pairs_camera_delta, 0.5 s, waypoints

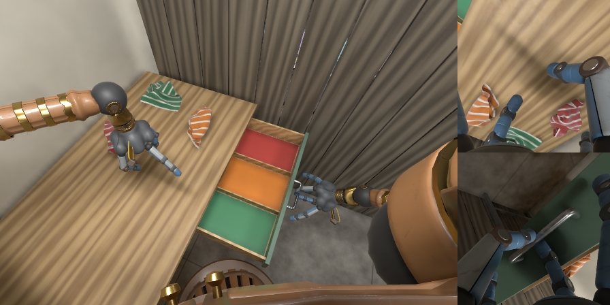R 331 202 1052, -65 14 75, -64 -62 -44, 5, tips 0 -9 178, 116 0 177, -1 16 178, -116 0 176. L -296 19 798, 0 54 84, -48 74 -47, 63, tips 0 41 179, 146 0 157, 0 -41 179, -146 0 158. Base. Head -15 57. Camera 1729, 0 -54 -84

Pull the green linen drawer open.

R: position x=+12 y=+6 z=-3 rotation rx=-0.2 ry=+0.0 rz=-0.1 grip=-5 thumb thumb_x=+0 thumb_y=+22 thumb_z=-16 index index_x=+1 index_y=+0 index_z=-1 middle middle_x=+0 middle_y=-35 middle_z=-25 ring ring_x=+0 ring_y=+0 ring_z=+0 | L: position x=-1 y=+0 z=+0 rotation rx=+0.1 ry=-0.5 rz=-0.6 grip=+1 thumb thumb_x=+0 thumb_y=+0 thumb_z=+0 index index_x=-1 index_y=+0 index_z=+0 middle middle_x=+0 middle_y=+0 middle_z=-1 ring ring_x=+0 ring_y=+0 ring_z=+0 | base forward=+0 left=+0 turn_left=+0.0
